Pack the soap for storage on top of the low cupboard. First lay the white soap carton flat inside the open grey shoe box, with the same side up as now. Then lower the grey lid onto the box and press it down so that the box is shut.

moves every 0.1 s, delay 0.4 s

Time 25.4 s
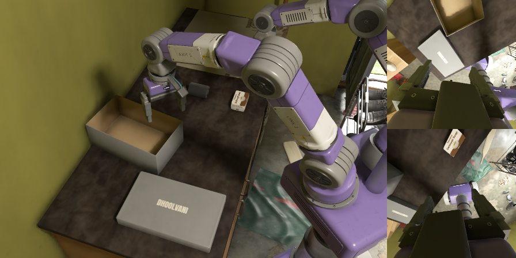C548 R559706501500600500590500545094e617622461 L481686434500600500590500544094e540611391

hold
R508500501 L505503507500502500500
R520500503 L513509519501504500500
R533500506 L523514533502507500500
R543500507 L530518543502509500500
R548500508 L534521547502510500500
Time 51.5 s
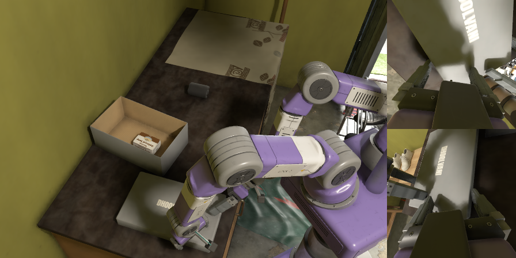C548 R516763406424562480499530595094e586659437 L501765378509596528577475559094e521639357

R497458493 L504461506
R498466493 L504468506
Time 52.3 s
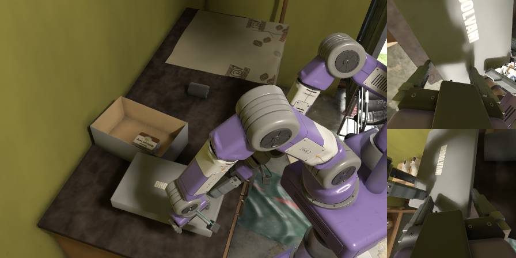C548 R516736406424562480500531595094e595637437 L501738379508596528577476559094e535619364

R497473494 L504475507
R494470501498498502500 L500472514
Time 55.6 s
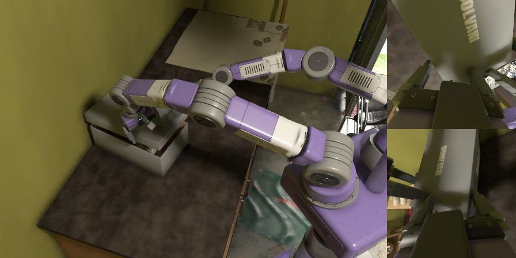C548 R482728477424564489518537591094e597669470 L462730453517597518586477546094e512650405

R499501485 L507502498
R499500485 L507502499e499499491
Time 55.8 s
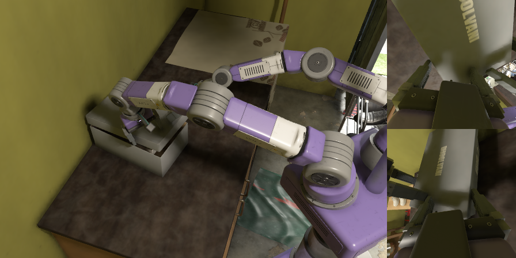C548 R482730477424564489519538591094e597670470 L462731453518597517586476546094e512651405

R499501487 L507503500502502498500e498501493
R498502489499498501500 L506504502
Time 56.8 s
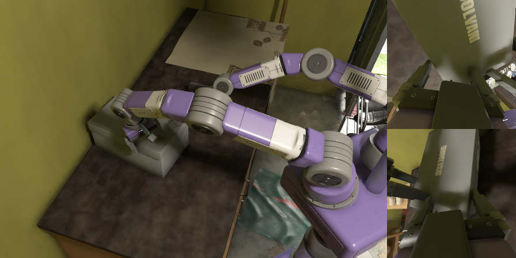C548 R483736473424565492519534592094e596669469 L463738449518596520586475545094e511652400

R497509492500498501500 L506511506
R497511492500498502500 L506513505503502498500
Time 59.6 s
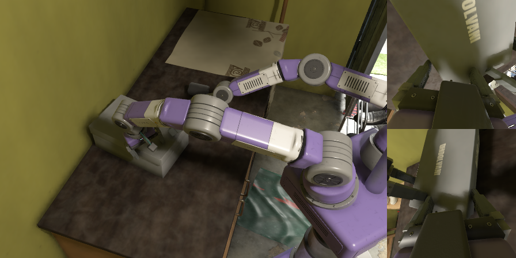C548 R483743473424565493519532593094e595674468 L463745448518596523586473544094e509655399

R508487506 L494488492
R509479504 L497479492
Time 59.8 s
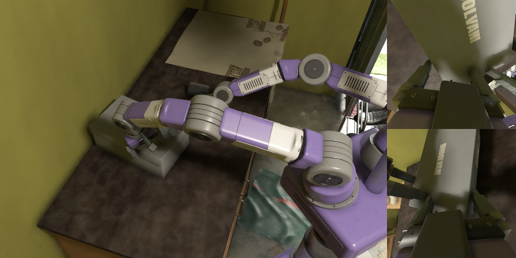C548 R484742473424564492518533593094e596673469 L463745448519595524586472543094e509656399

R512471501 L502470491
R515465499 L506465490
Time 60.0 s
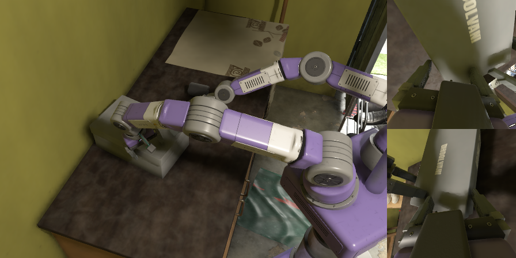C548 R485741474424564491517533593094e598672471 L462744447519595524586472542094e509656398

R520462496 L511462488
R524462493 L516462485
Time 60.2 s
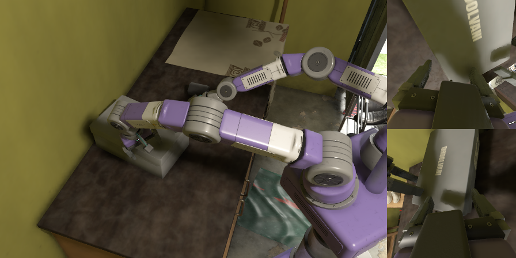C548 R486738475423564491517533593094e598670472 L461741446519595524586472542094e509656398

R525466491 L519466484
R524473490 L519473485
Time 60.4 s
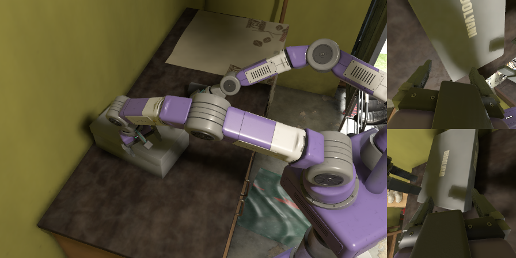C548 R490729475423564491517533593094e602660474 L462732444519595524586472542094e511648395

R515485493 L512485491
hold
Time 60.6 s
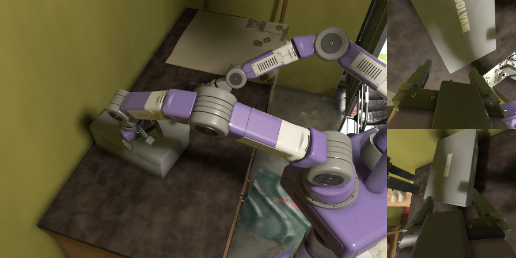C548 R494723474423563491517534593094e604655475 L464726441519595524586472542094e513644393

L500501501
hold
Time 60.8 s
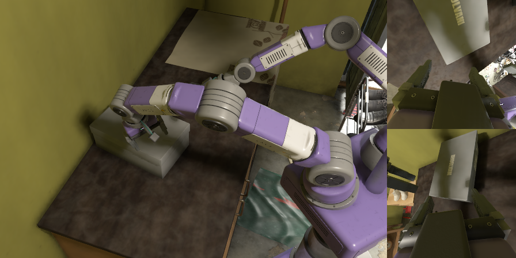C548 R501715471423563491517534593094e611642475 L469718437519595524586472542094e518634388

hold
hold
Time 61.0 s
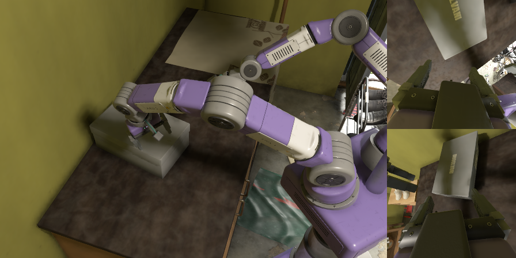C548 R502714470423564491517533593094e612640474 L471717436519595524586472542094e519632388

hold
hold
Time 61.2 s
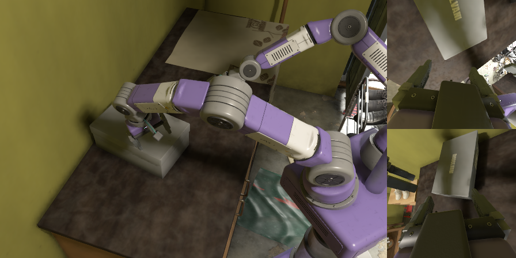C548 R502714471424564491517534593094e612640474 L470717437519595524586472542094e519632388

hold
hold
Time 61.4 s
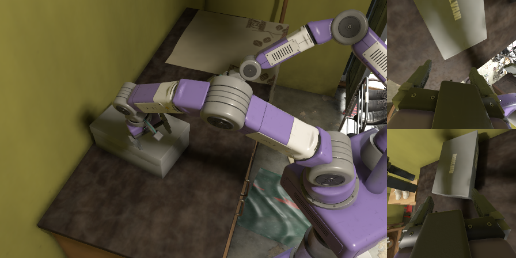C548 R502714471423564491517534593094e612640474 L471717436519595524586472542094e519632388

hold
hold
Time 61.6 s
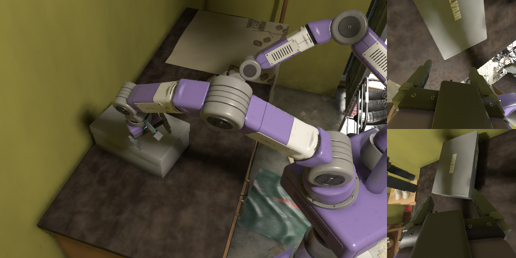C548 R502714471424564491517534593094e612640474 L471717437519595524586472542094e519632388

hold
hold
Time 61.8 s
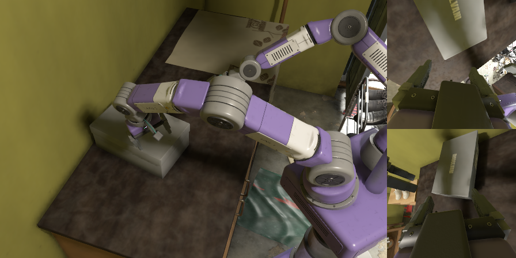C548 R502714471423564491517534593094e612640474 L471717437519595524586472542094e519632388

hold
hold
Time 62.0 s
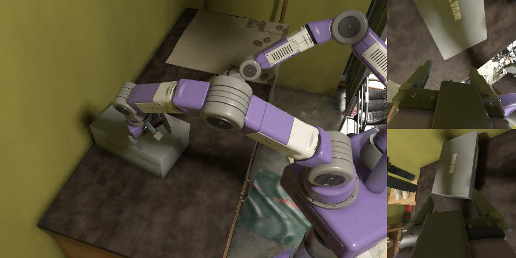C548 R502714471423564491517534593094e612640474 L471717437519595524586472542094e519632388

hold
hold
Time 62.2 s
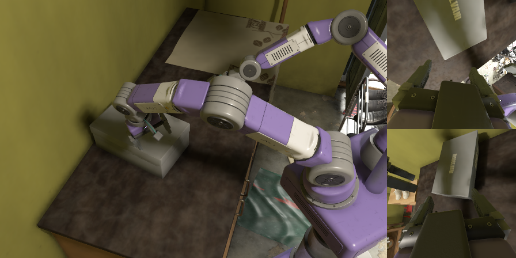C548 R502714471423564491517534593094e612640474 L471717437519595524586472542094e519632388

hold
hold
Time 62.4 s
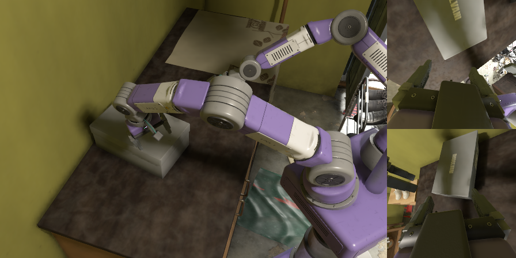C548 R502714471423564491517534593094e612640474 L471717437519595524586472542094e519632388

done
